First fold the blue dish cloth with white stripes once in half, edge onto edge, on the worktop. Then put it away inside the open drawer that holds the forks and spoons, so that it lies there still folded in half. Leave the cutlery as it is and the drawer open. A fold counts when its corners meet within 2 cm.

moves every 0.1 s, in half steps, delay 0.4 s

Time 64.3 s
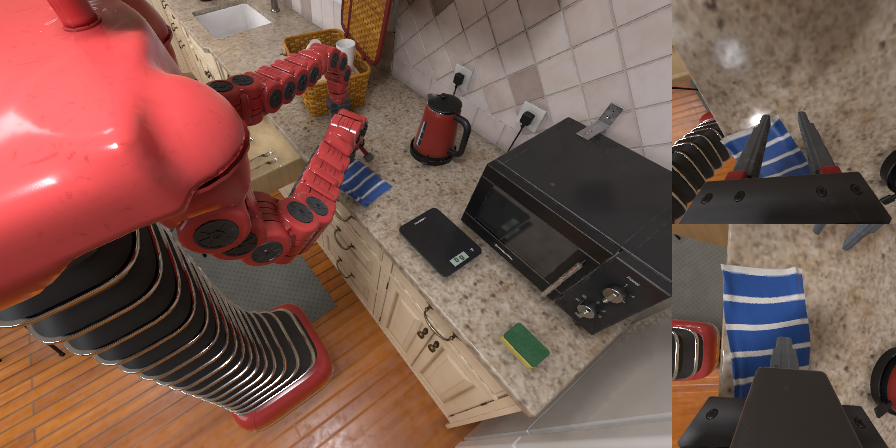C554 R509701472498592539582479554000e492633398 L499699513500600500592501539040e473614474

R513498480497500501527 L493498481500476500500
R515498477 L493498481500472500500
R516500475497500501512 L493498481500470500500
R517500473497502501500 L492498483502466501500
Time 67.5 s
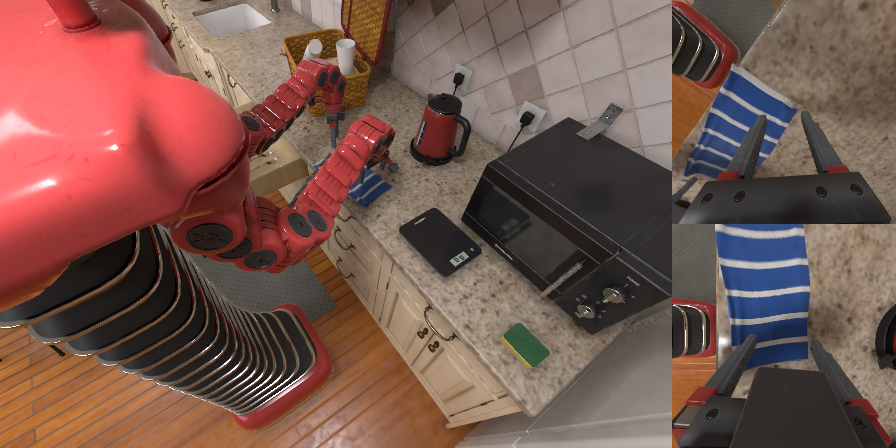C554 R527700451499596529583485554080e498635391 L494699498500600501513499599050e462630460

R524494468494502501500 L490498479500458500500e484506495
R524496470 L493496478500458500500e481510500
R525496473494500498500 L491498480500460500500e481510500
R524496475 L491500480498462499500
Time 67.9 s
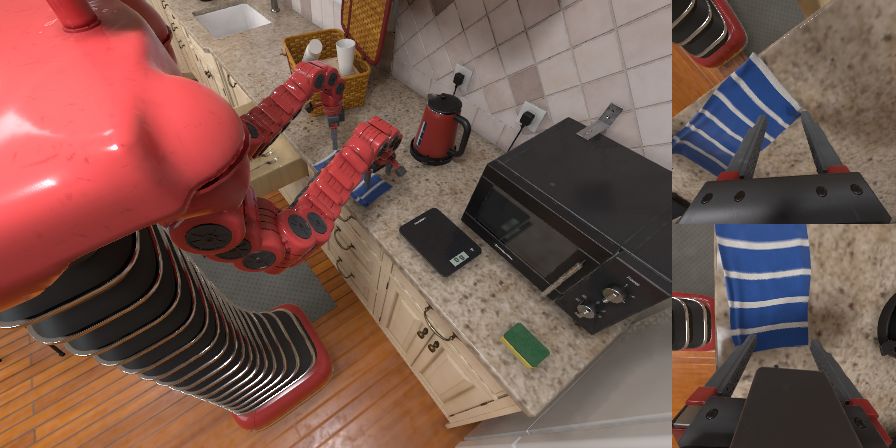C554 R532699446499596527583486554080e500635389 L493699495500600500489500599050e460630458

R520494477496500499500 L491502480498464499500
R519494479496500499500 L493500481498466499500e486512503
R516496479 L495500482500468500500
R513498480496500499500 L494498484500472500500
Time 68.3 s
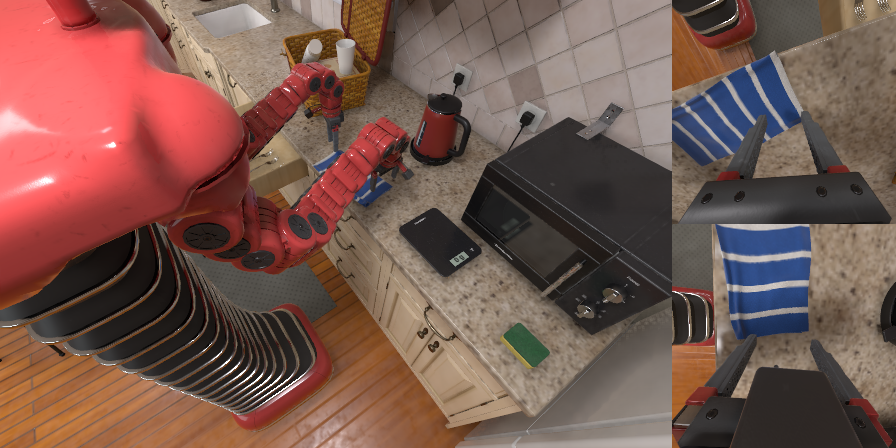C554 R536699441499597525583487554080e503634387 L492699492500600501465499594050e456632458

R512498482 L493498486498474499500
R511498483 L493498488498478499500
L495498492498484499500
R502498494
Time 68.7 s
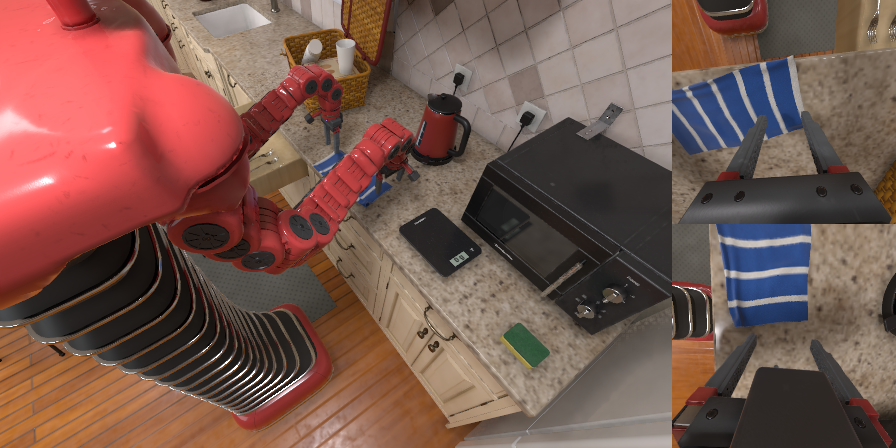C554 R540698437499597523583488554080e505634386 L492699488500600501447499585050e452633458

hold
hold
hold
hold
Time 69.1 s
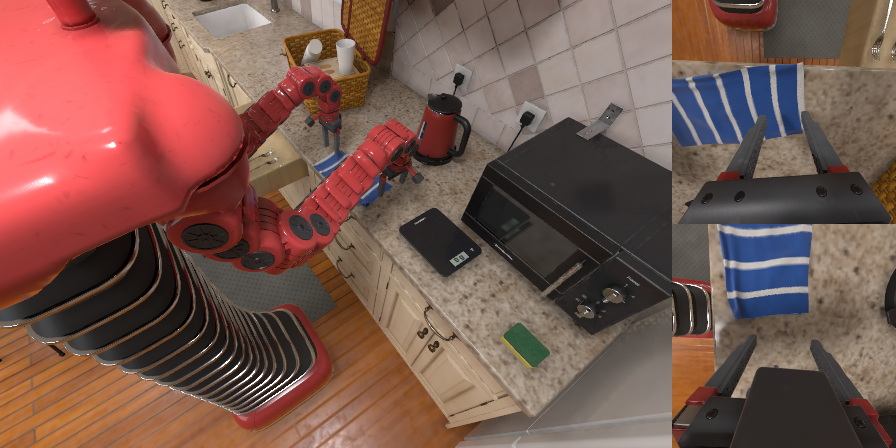C554 R542698434499598521583489554080e507634385 L491699486500600500435500576050e451634458

L497498501
R496498502 L498498503
hold
hold
L497498501
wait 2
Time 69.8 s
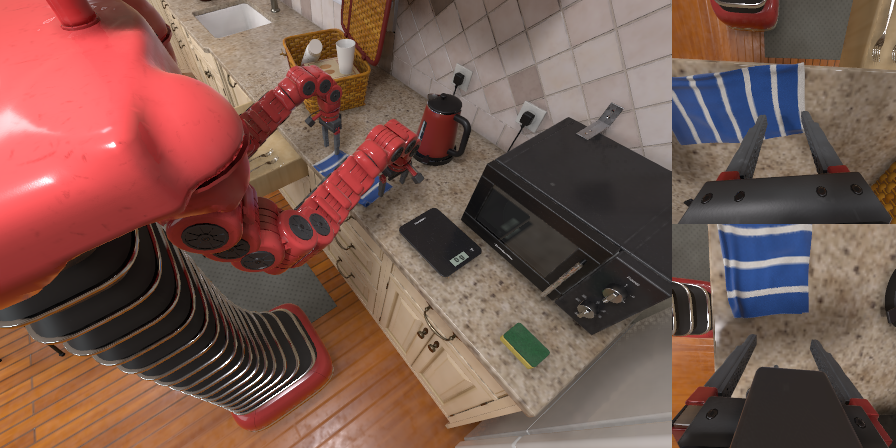C554 R542698434499598521584489554080e507634385 L491699486500600500434500575050e451634458

L496504499
L496512499
L495524497
L495532497
L495536497
L494538498
L494538498
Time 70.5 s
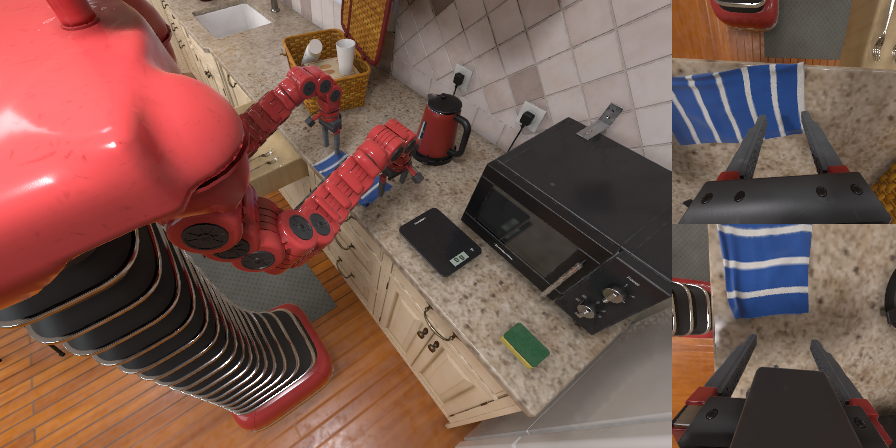C554 R542698434499598521584489554080e507634385 L491700486500600500434500576050e451634458

L494538498
L496532499
L496526499
hold
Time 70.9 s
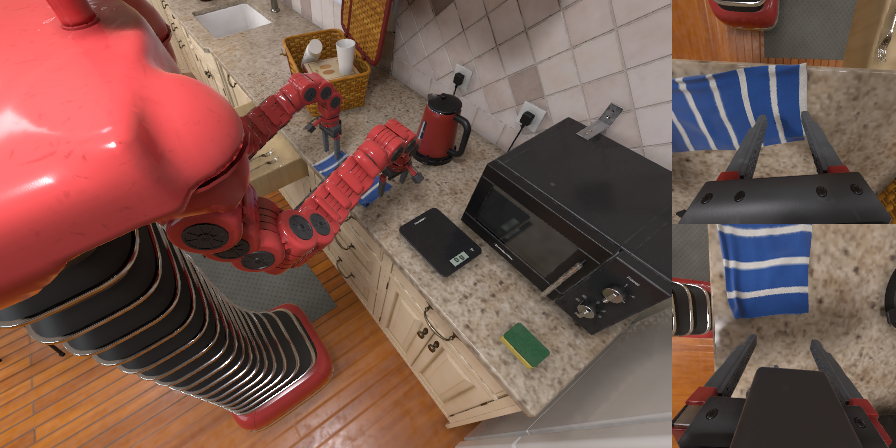C554 R542698434499598521584489554080e507634385 L491706486500600500435500576050e451637457

hold
hold
L497500501
hold
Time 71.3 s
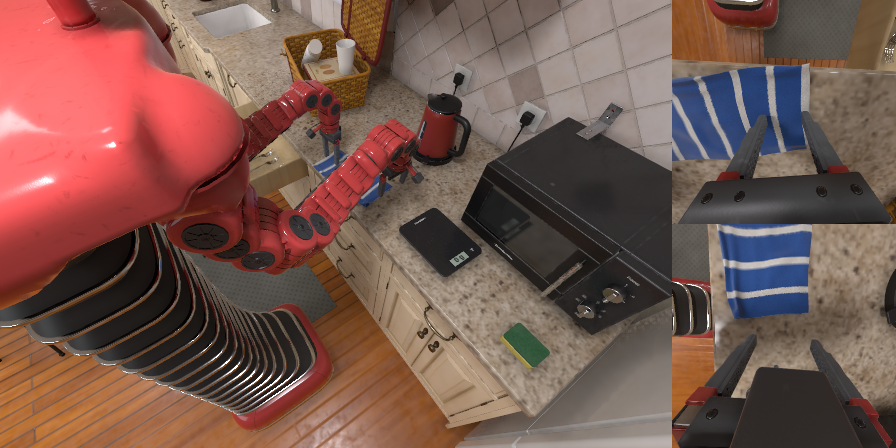C554 R542698434499598521584489554080e507634385 L490712486500600500434500575050e451641456

hold
L498500499
L497502501
L497504501
L497504501
L497506501
L497506501
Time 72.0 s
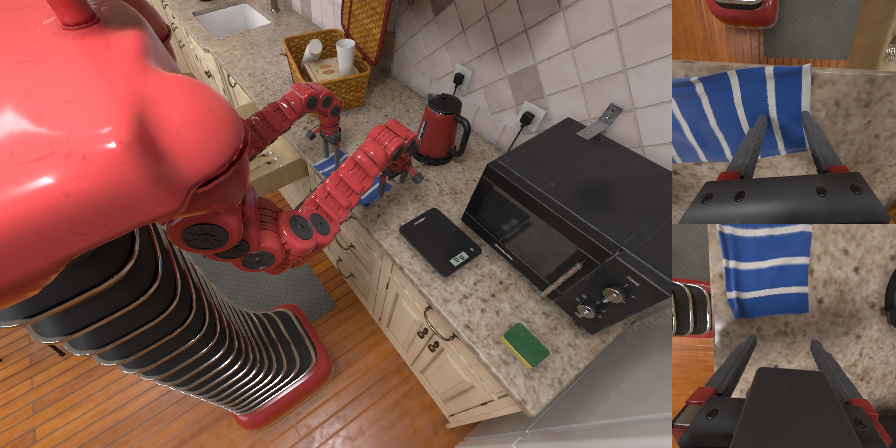C554 R542698434499598521584489554080e507634385 L490713486500600500434500576050e451641455

L497506501
L497504501
L497504501
L497504501
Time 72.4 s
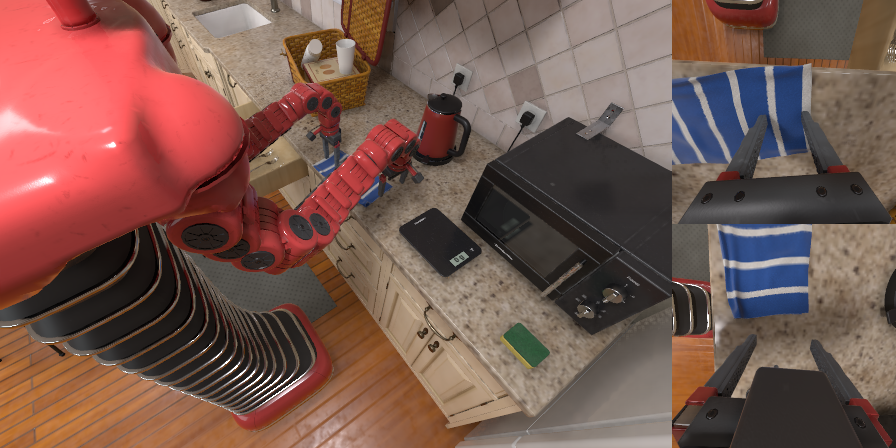C554 R542698434499598521584489554080e507634385 L490714486500600500434500576050e451642455

L497506501
L497506501
hold
R497498501 L497506501500500500500
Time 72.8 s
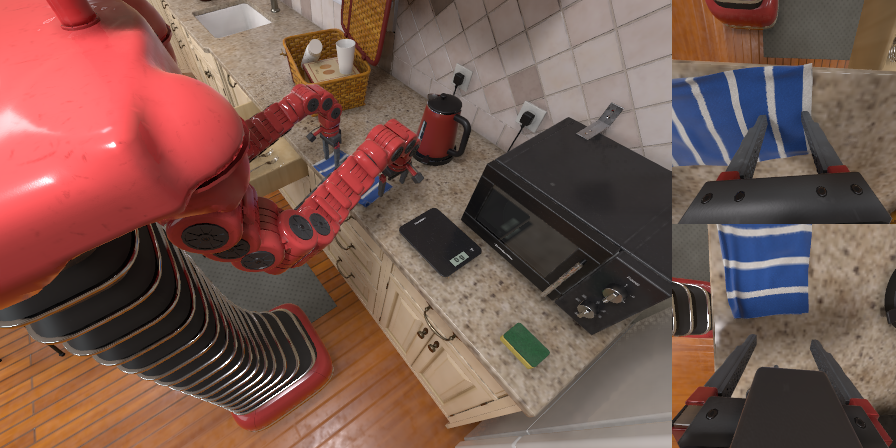C554 R542698434499598521584489554080e507634385 L490715486500600500434500576050e452642455

hold
hold
L496504499498500499492
hold
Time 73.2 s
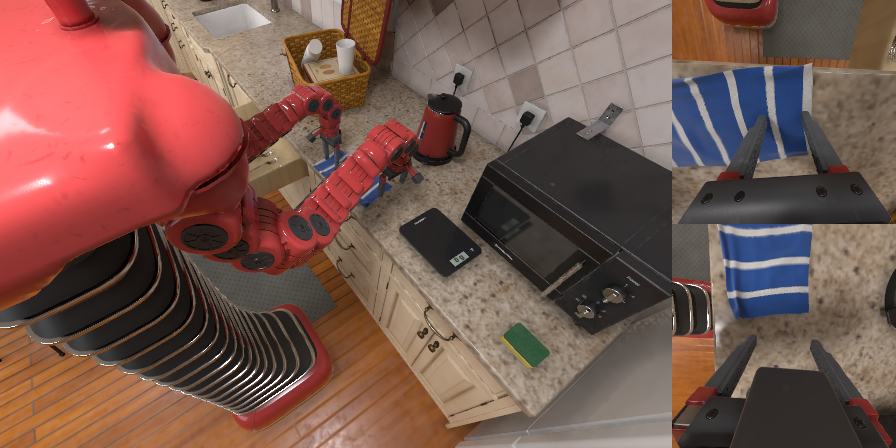C554 R542698434499598521584489554080e507634385 L490715486500600501435499576050e452642455

hold
L498504499500500500490
L498504499500500500496
L498504499500500500505
hold
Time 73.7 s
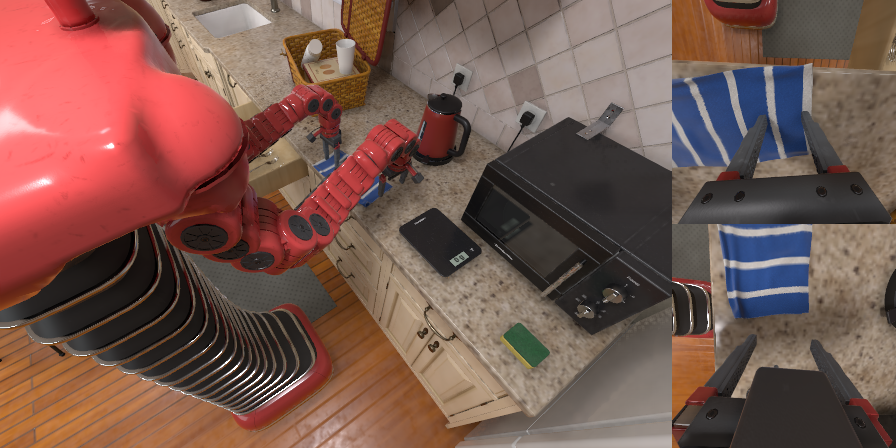C554 R542698434499598521584489554080e507634385 L490715486500600501435499576045e452642455

hold
L497504501498500499500
hold
hold
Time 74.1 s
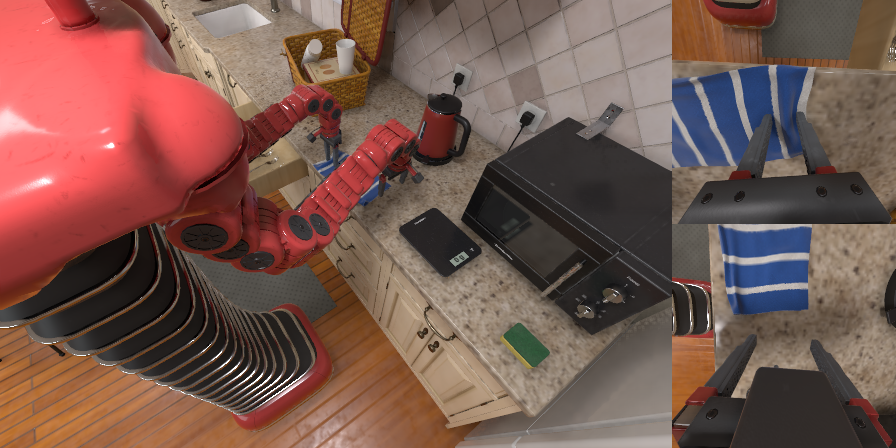C554 R542698434499598521583489554080e507634385 L490715486499600501435499576035e452642454

L496504499
L496506499500500500492
L496504499
hold
L496504499498500499503
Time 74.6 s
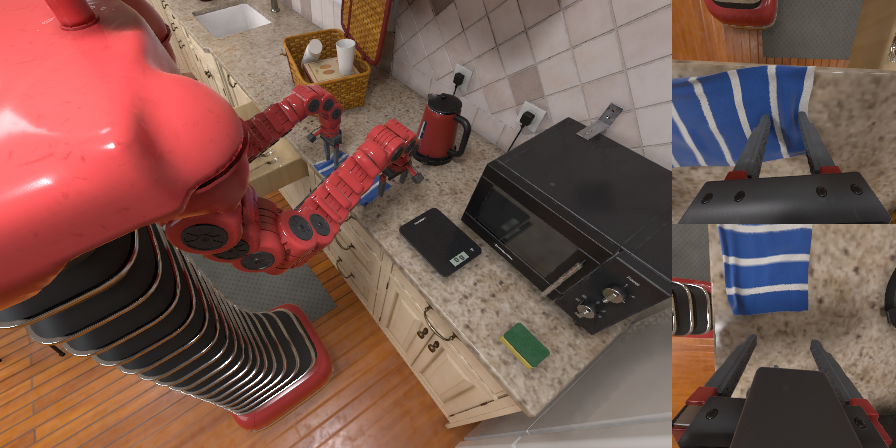C554 R542698434499598521584489554080e507634385 L491715486499600501435499576040e452642455

L496504499498500499496
hold
hold
hold
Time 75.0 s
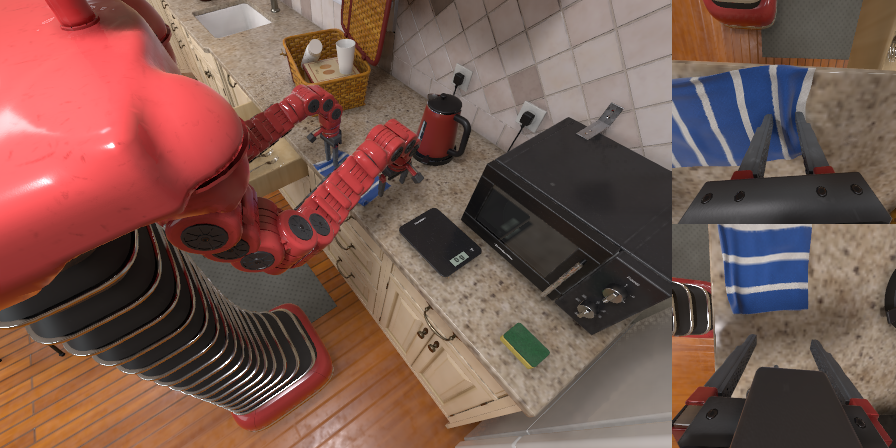C554 R542698434499598521584489554080e507634385 L491715486499600501435499576033e452642454

L498506499500500500494
hold
L498504499498500499495
hold
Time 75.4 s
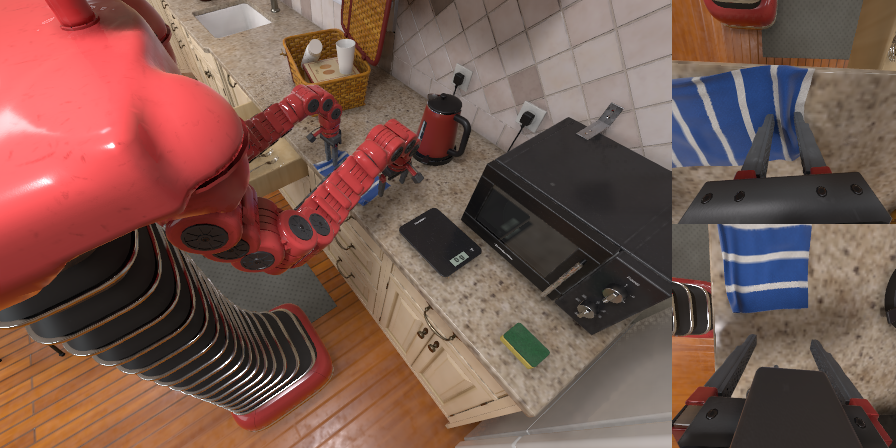C554 R542698434499598521584489554080e507634385 L490715486500600501435499576029e452643455

L497504501498500499495
hold
L496504499500500500495
hold
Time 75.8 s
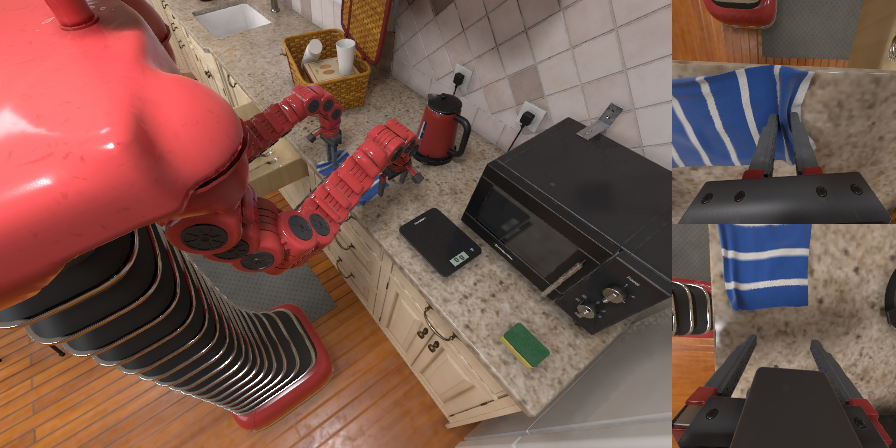C554 R542698434499598521583489554080e507634385 L491715486499600501435499576018e452643454

L497504498498500499496
hold
hold
L497506501
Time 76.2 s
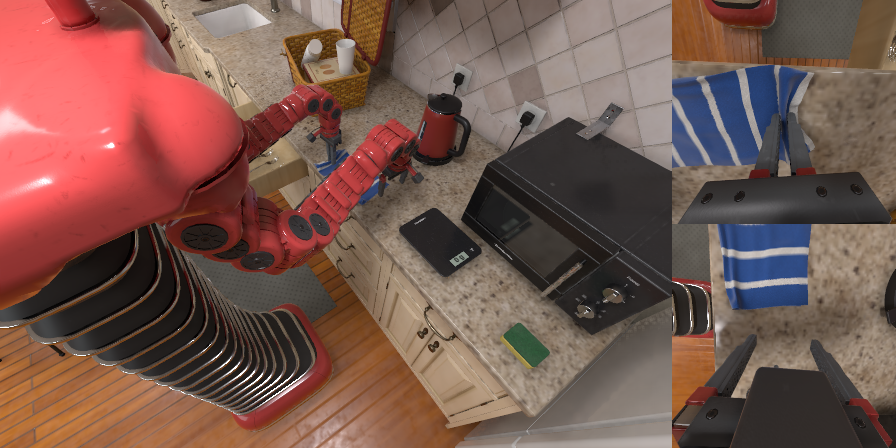C554 R542698434499598521584489554080e507634385 L490715486499600501435499576010e452642455

hold
L497504501
L496504499500498500500
hold
hold
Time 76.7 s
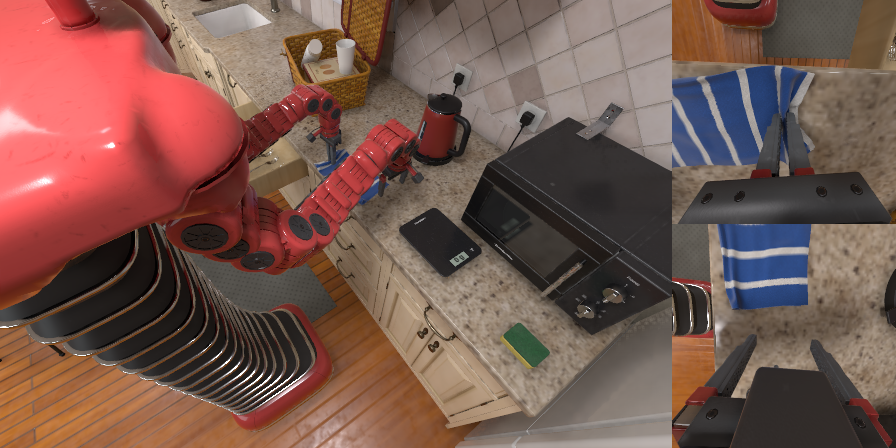C554 R542698434499598521584489554080e507634385 L490715486500600501435499576008e452643455

hold
L497500501
Le501508503
Re507498500 Le502518504
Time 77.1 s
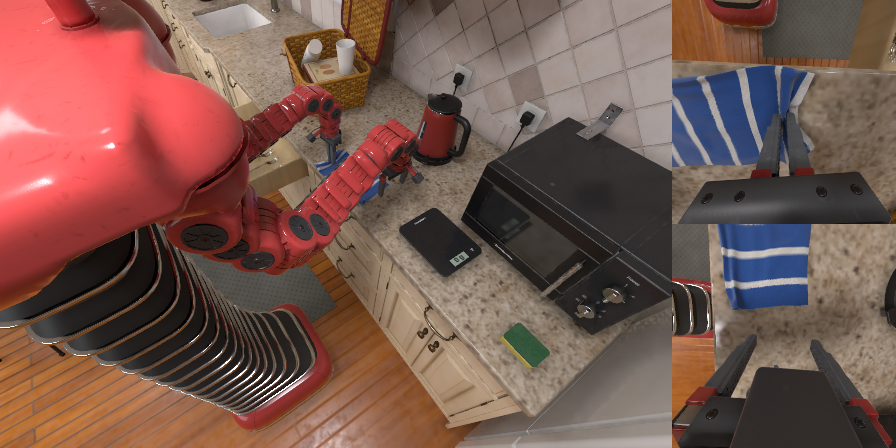C554 R542698434499598521584489554080e507634385 L490715486500600501435499576008e452643455

Le502526504
L496500499
Le508526498
Le513524494
Le517524492
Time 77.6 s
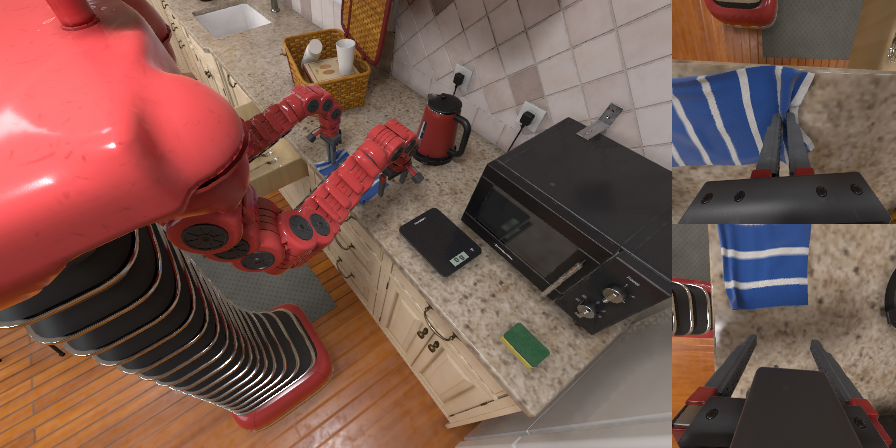C554 R542698434499598521583489554080e507634385 L490715486500600501435499576008e451644455

Le519518489
Le520514487
Le523510486
Le523508486
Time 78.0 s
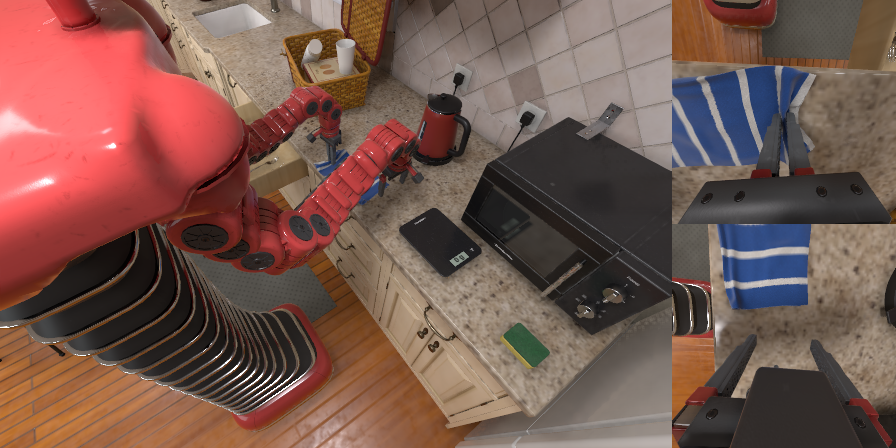C554 R542698434499598521584489554080e507633385 L490715486500600501435499576008e452648455

Le524506485
Le524502485
Le524498485
Le524494485
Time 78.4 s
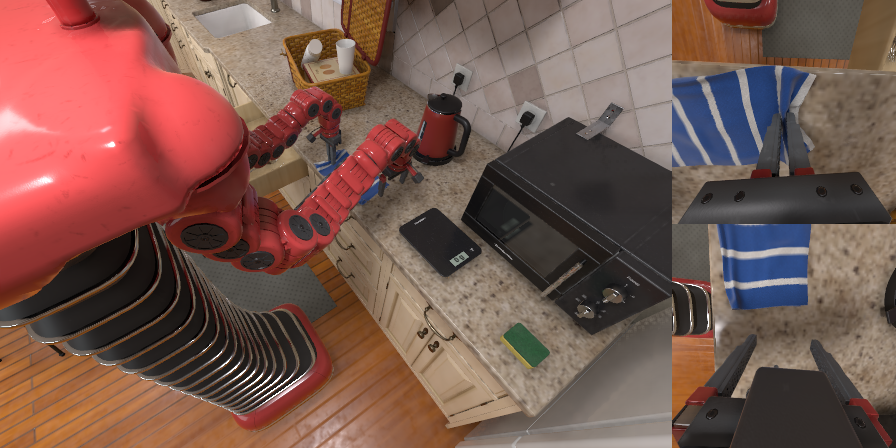C554 R542698434499598521584489554080e507633385 L490715486500600501434499576008e454651452

Le524492485
Le523490486
Le520486487
Le518484490
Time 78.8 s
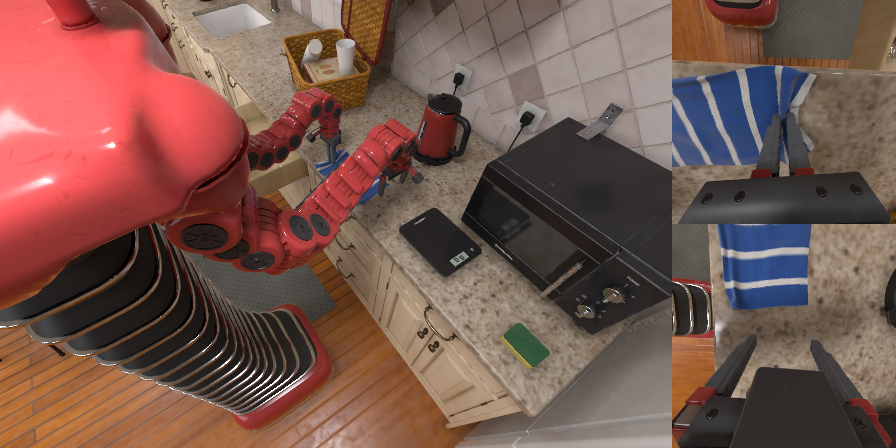C554 R542698434499598521583489554080e507633385 L490715486500600501434499575008e458652449

Le515480491
Le513478494
Le508474495
hold
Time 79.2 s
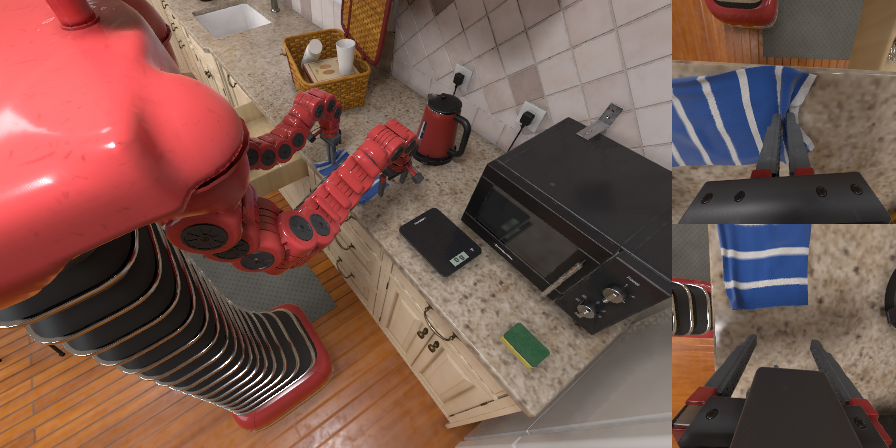C554 R542698434499598521584489554080e507633385 L490715486500600501434499575008e461651446

Re504500498 L499494502498500499500e501474506
Re504500498 L499488502497500498500e498474511
L499478502e497470512
L497470501496500495500e495472508
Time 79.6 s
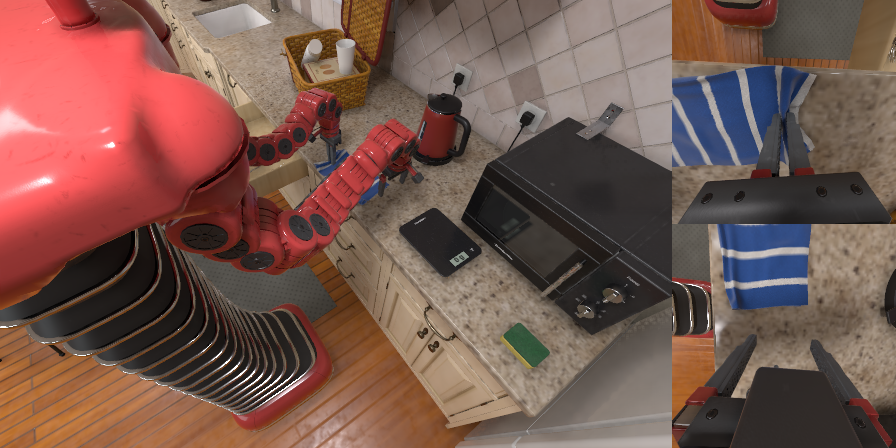C554 R542698434499598521584489554080e507633385 L490715486500600501434499575008e463647444

L497466501e498474511
Re507496500 L499466502495500497500e496474514
L499466502e497476515
L499464504495502497500e494474517
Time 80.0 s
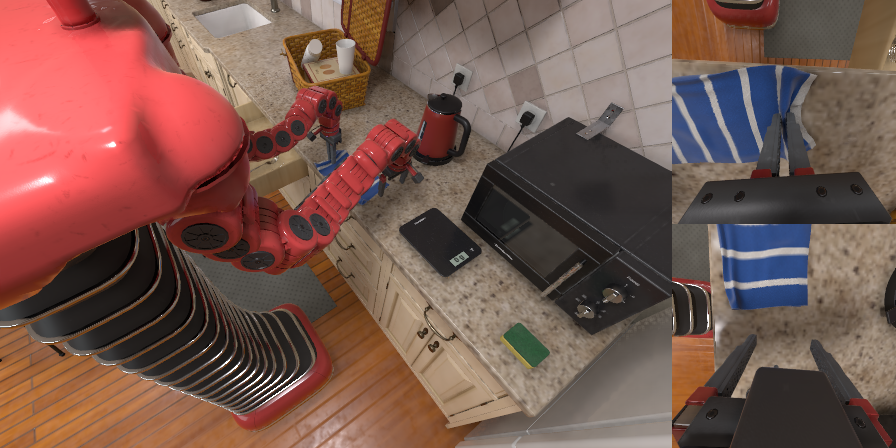C554 R542698434499598521584489554080e507634385 L491714486500600500434500575008e463643445

L497464505496500495500
L497460505496500495500
L498458503495500497500
L497456505495500497500
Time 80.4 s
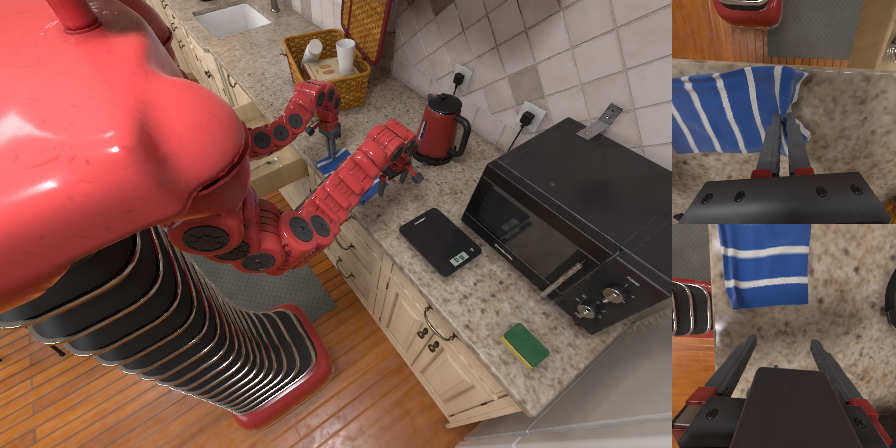C554 R542698434499598521584489554080e507634385 L491708486502600498434503575008e463639446

L498454506493500496500
L499452504494502494500
L498450503492502495500
L499450504493502493500
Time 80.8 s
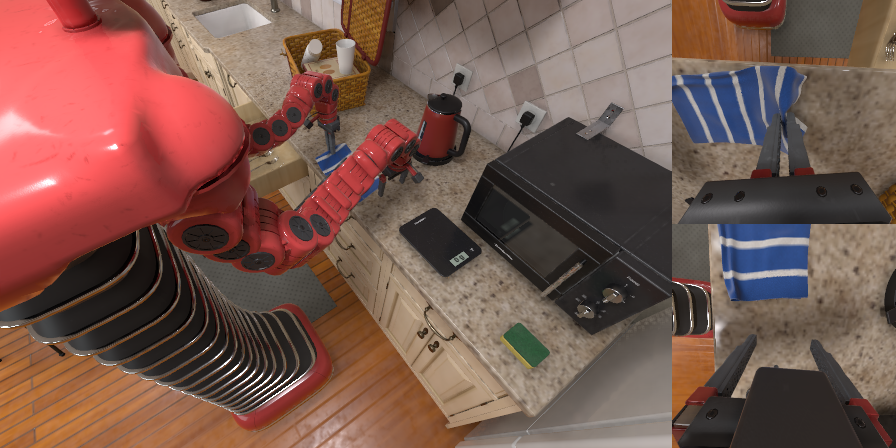C554 R542698434499598521584489554080e507634385 L491702487504600495435507575008e463635447

L497448508493502493500
L498448511491502492500
L497450512490502493500
L497450512490502493500
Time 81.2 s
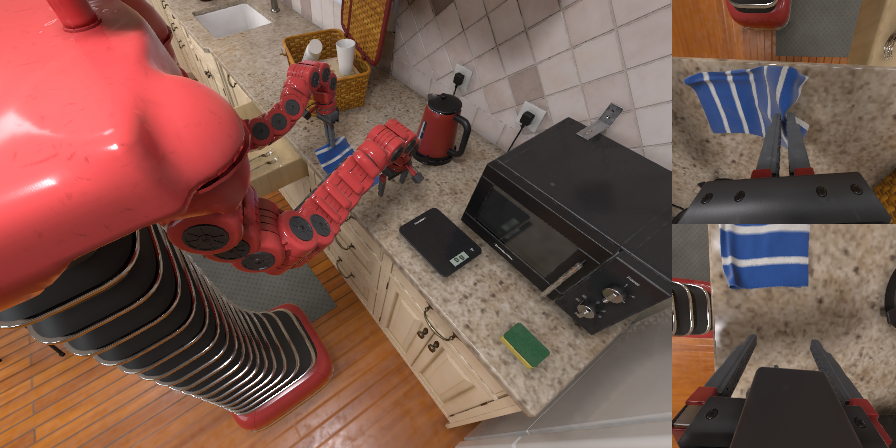C554 R542698434499598521584489554080e507634385 L491694487507599492435511576008e462631451

L493452510490502493500
L493454507491502492500
L492456505491502492500
L492456505493502493500
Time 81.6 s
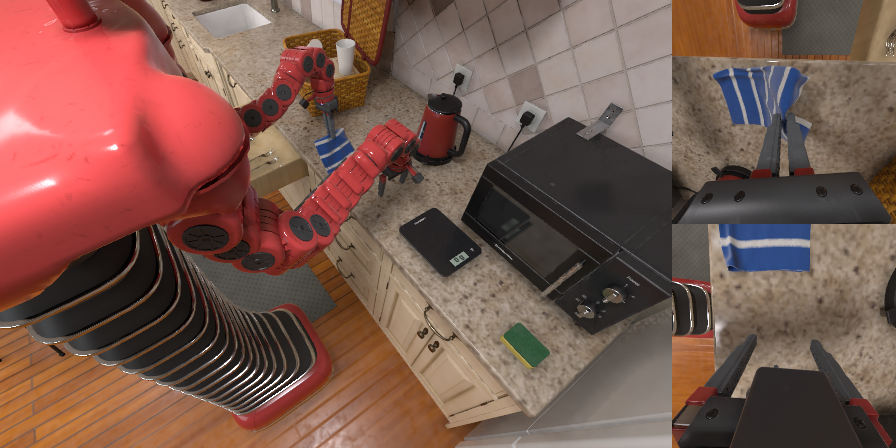C554 R542698434499598521584489554080e507634385 L492685489511599487437517576008e456623458

L494458506493502493500
L496460507493502493500
L498464506493502493500
L497464508494500494500
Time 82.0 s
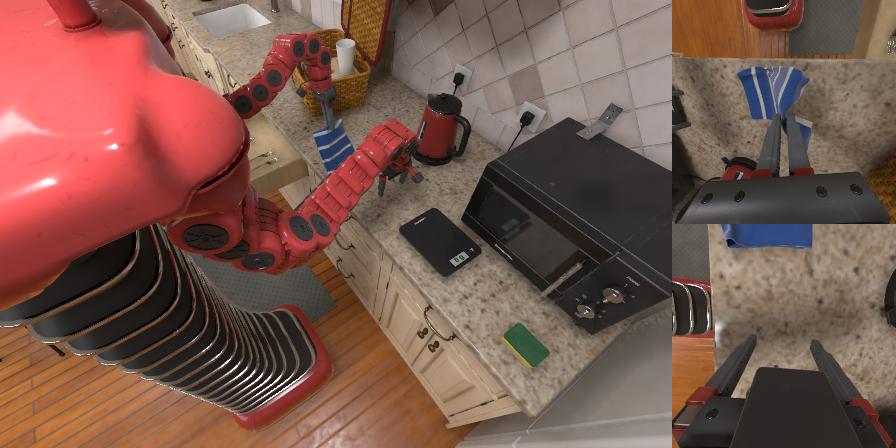C554 R542698434499598521584489554080e507634385 L491678491514597482438523575008e449616466

L497466508493500496500
L493466510493502496500
L493466510493502496500
L493468510493502493500
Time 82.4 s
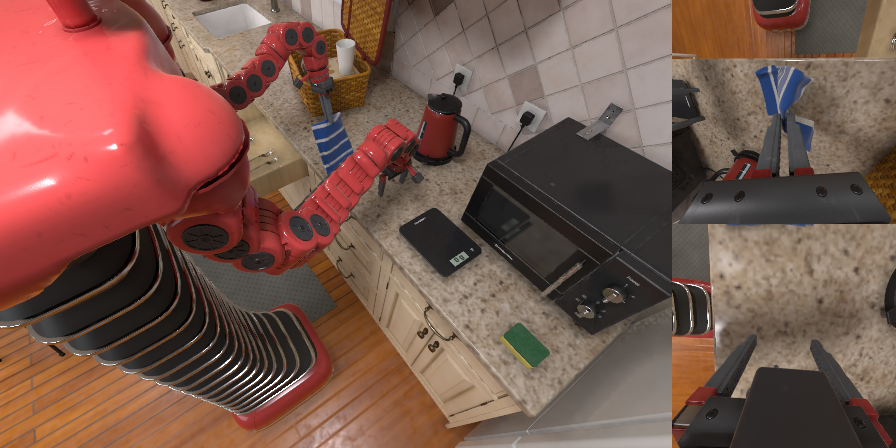C554 R542698434499598521584489554080e507634385 L491672492517596479440527575008e445611472

L495468508493502493500
L492468509
L492470509493502496500
L492472509493502496500e488468526
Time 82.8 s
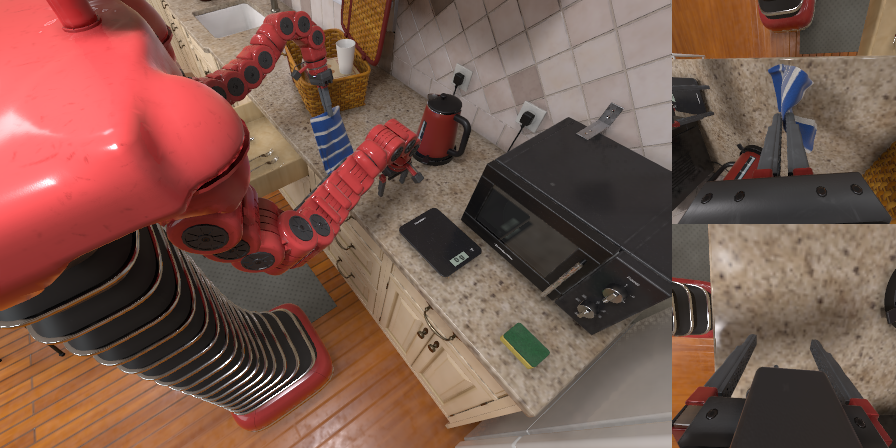C554 R542698434499598521584489554080e507634385 L491666493519595475441532575006e442606477

L493472510493502496500e490466527
L496470509496502495500e492464523
L495472508496500495500e491468521
L492474509495500497500e493468522
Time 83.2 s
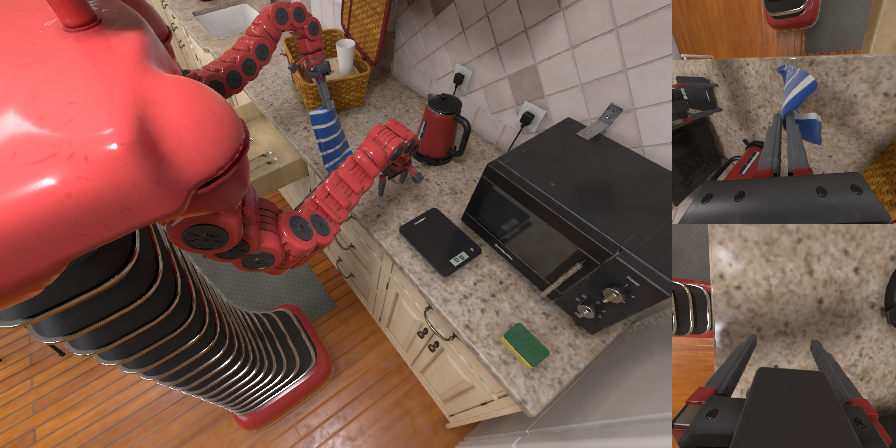C554 R542698434499598521584489554080e507634385 L490660495522593471443537574006e439602481

L491480506495500497500e494476517
L492486505
L496492502
hold
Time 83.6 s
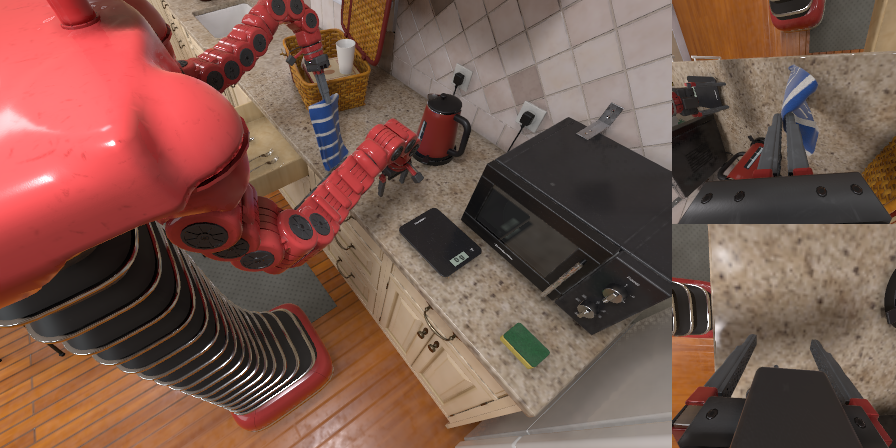C554 R542698434499598521583489554080e507633385 L490656497525591468445541573006e437597485

hold
hold
hold
hold
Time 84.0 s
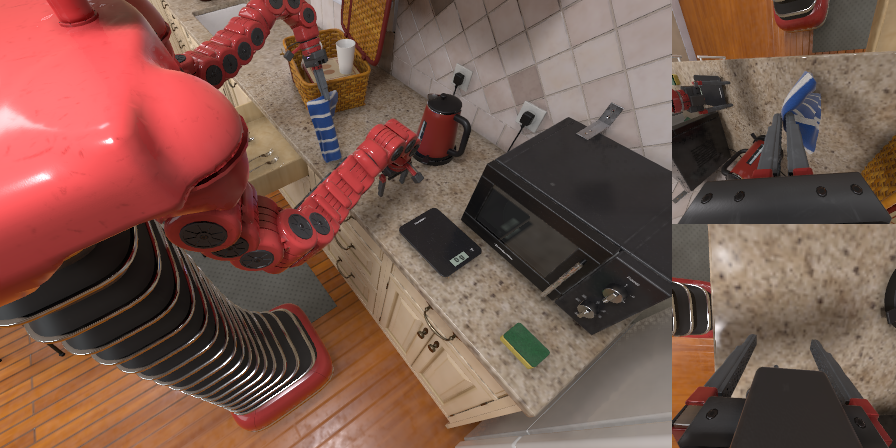C554 R542698434499598521584489554080e507633385 L489653498526590466446543572006e436594487

L497500498
hold
hold
hold
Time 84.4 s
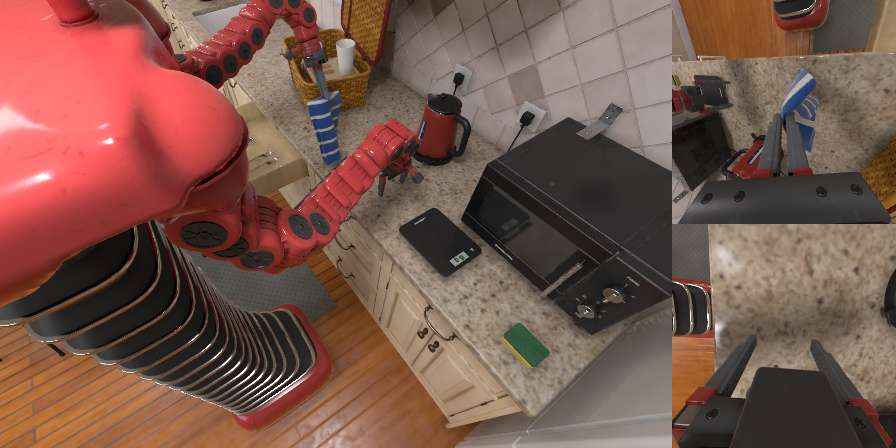C554 R542698434499598521584489554080e507633385 L489653498526590466446543572006e436594487

hold
hold
hold
hold
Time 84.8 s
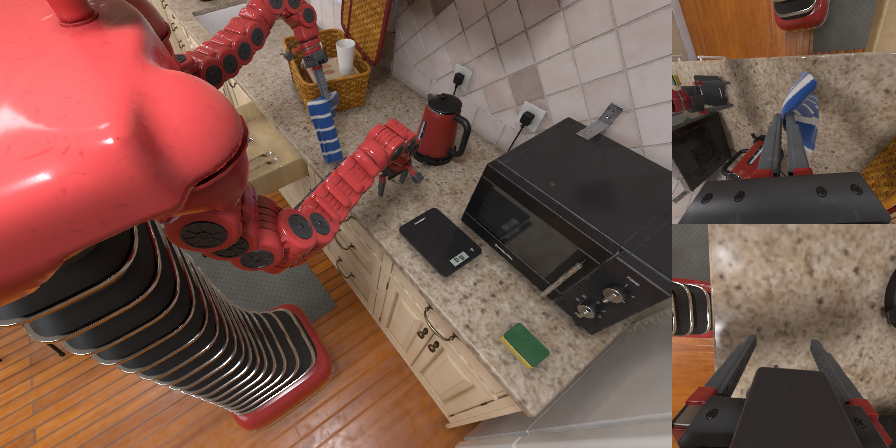C554 R542698434499598521584489554080e507633385 L489653498526590466446543572006e436594487

hold
hold
hold
hold
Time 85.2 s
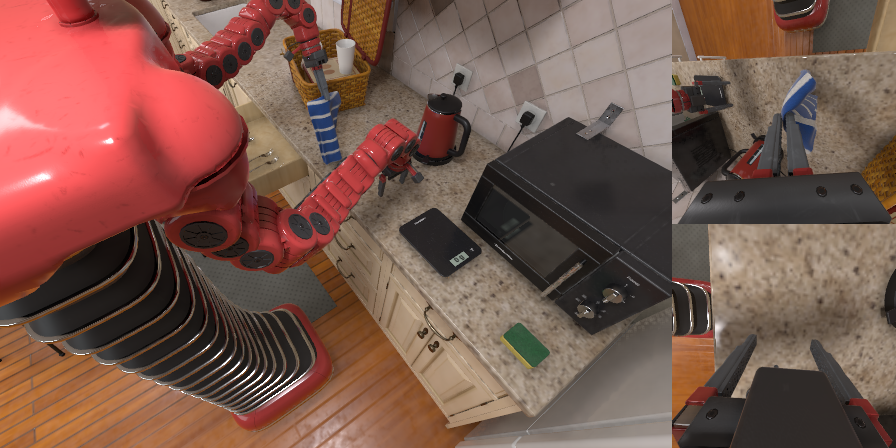C554 R542698434499598521584489554080e507633385 L489653498526590466446543572006e436594487

hold
hold
hold
hold
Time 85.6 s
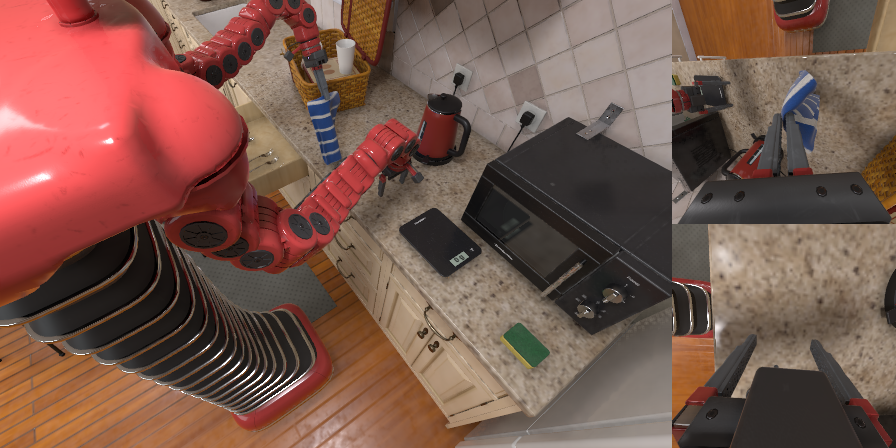C554 R542698434499598521584489554080e507633385 L489653498526590466446543572006e436594487

hold
R515490474497504501500 L484496502502504501500e494482506
R532484447494510501500 L471496505502506501500
R545476427493514500500e525490473 L458494509502508501500e476456511
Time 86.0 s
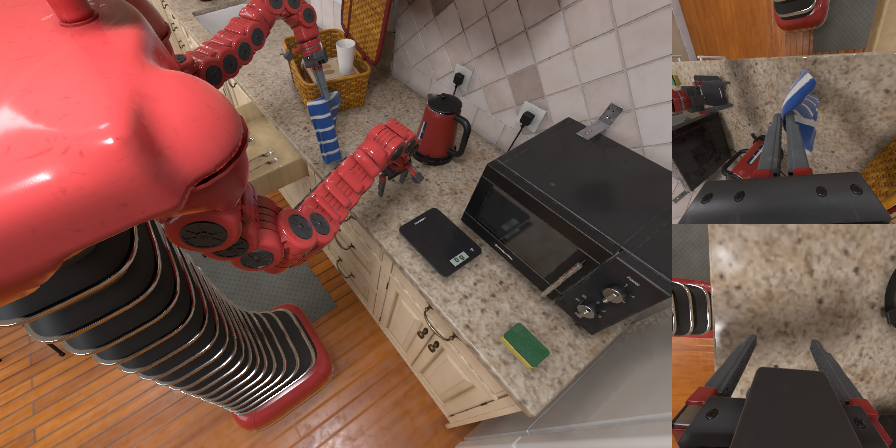C554 R542698434499598521584489554080e507633385 L489653498526590466446543572006e436594487

R550474423496514499500e524490470 L456494512502508501500e479450510
R547474421496514499500e524488470 L455496514500508500500e480458513
R544478421496514499500e524488470 L455496514500508500500
R542480425496514499500e525486469 L455498514500508500500
R544478426496516499500 L456498512500510500500e486488510
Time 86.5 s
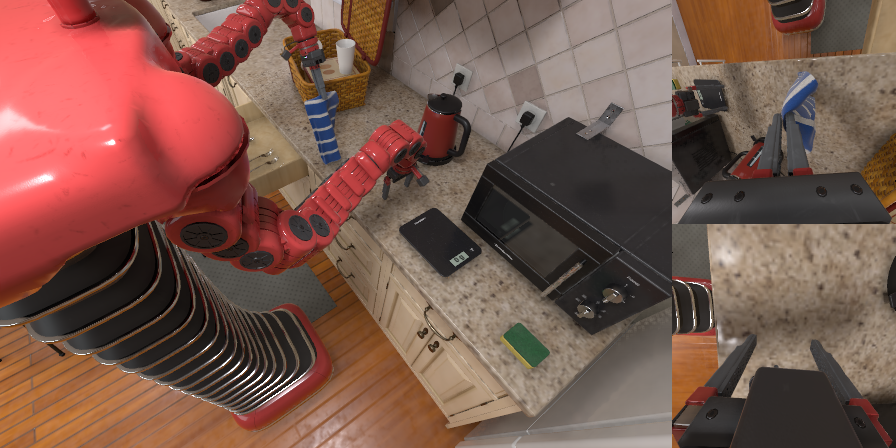C554 R547696427500598519586490550080e508633383 L486653499524591466448542574006e434591488

R543480423494516501500 L456498512500510500500
R541482419494516501500 L454496513500508500500e486474510
R539486418494514501500 L452498512502508501500
R539488418496514499500 L450496510502508501500
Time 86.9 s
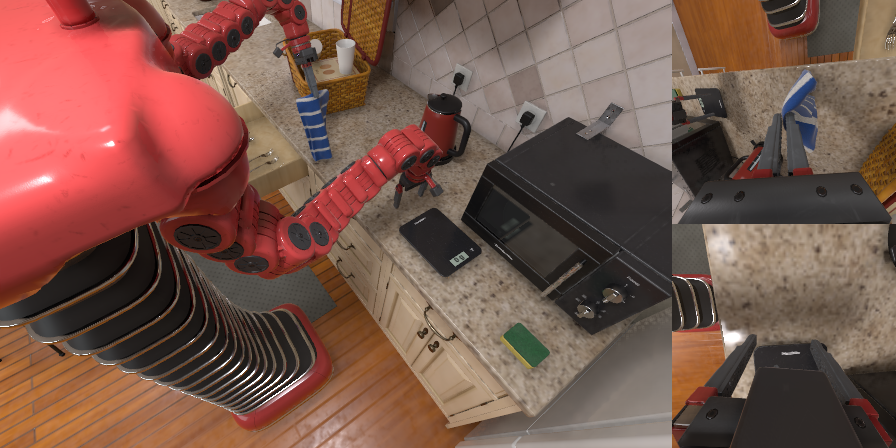C554 R555693414501599517590491544080e511631378 L478653501523591465451542576006e429586489

R540488421496514499500e533490460 L453496510502508501500
R540490421496514499500 L452498512500508500500
R537492417494514501500 L452500512500510500500
R536492416496514502500 L452500512500510500500
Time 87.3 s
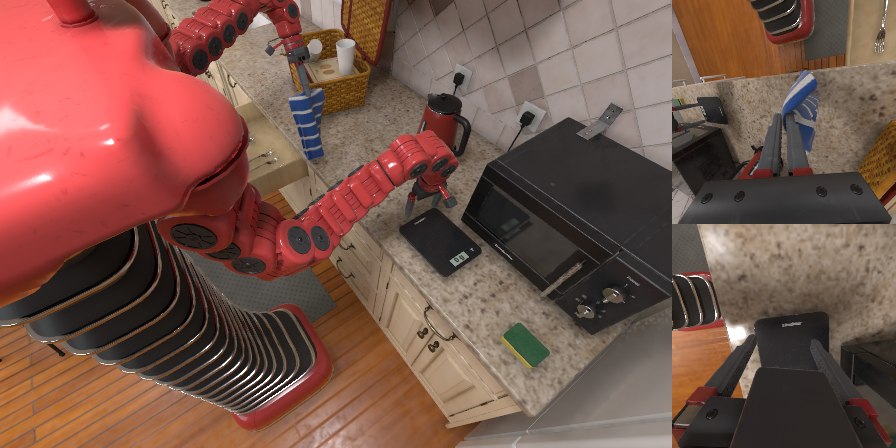C554 R561690403502599515593493536080e515630373 L472653503521591463455542578006e426583491

R533494416496516502500 L452500512499510502500e487484508
R534494419496516502500 L447500511499508502500e489470510
R532496418496516499500 L447498511499508502500e487472508
R531500415496514499500 L449496512500508500500e483488508
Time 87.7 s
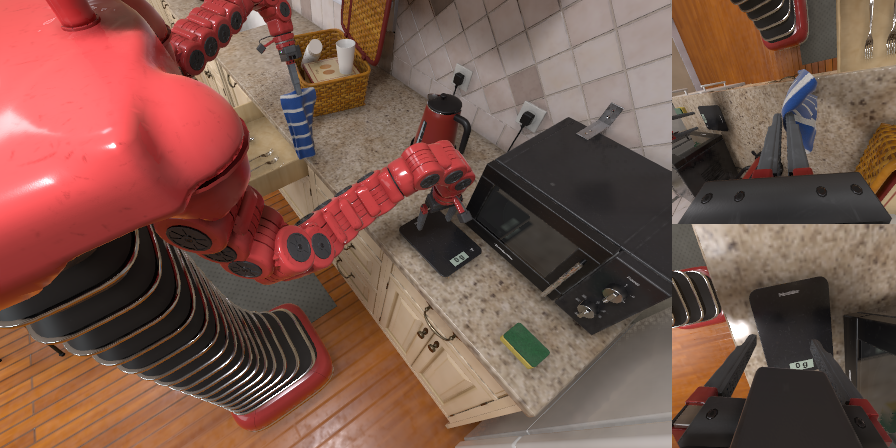C554 R569688387504599512596493528080e520629367 L463652506519591463459542581006e421584492

R527500415497514501500 L449496512500508500500e482500510
R522500414496514502500 L448496514500508500500
R516500410496516502500 L446498513500508500500
R509504403496516502500 L446500510500510500500
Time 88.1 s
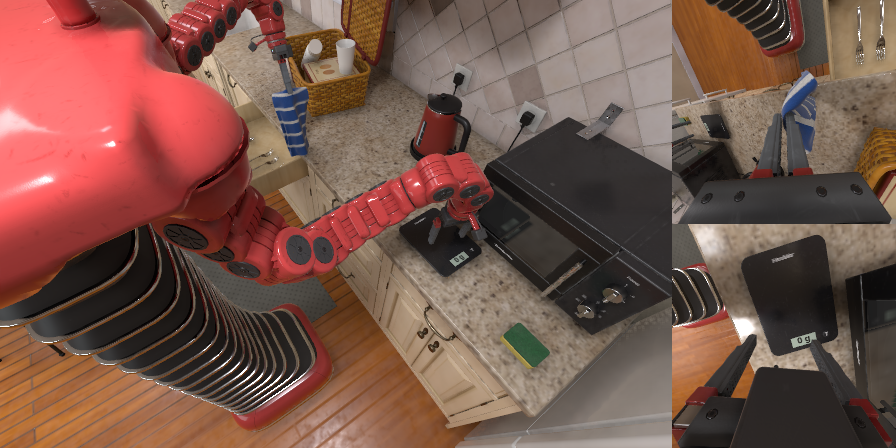C554 R575688373503600509598495519080e525629359 L455653508517591462463542583006e418581493

R502502398497516501500 L446502510500510500500
R497500395497514501500 L447502511500510500500
R493500393496514502500 L447502511500508500500
R491502389494514501500 L447502511500508500500
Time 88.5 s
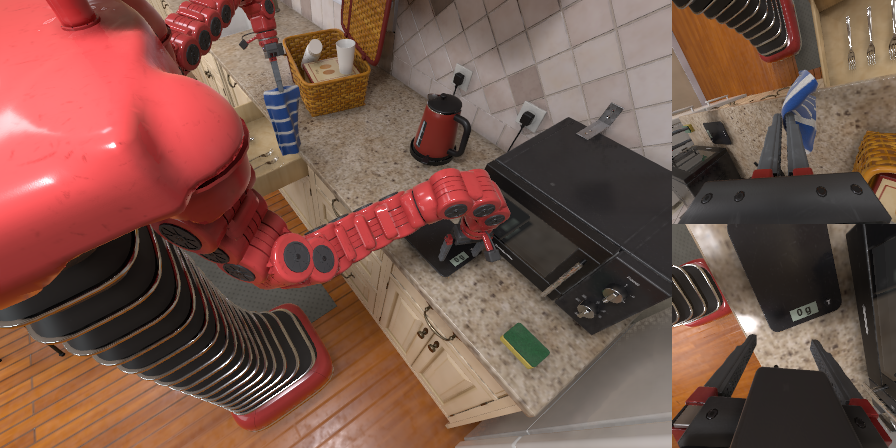C554 R580688358503600507599496510080e529629351 L447652510515591461467542585006e414581494

R485504388494516501500 L448502509500508500500
R480506389496516502500 L447502508500508500500
R475508388496516502500 L447500508500508500500
R472510389496514502500 L444500509501508503500
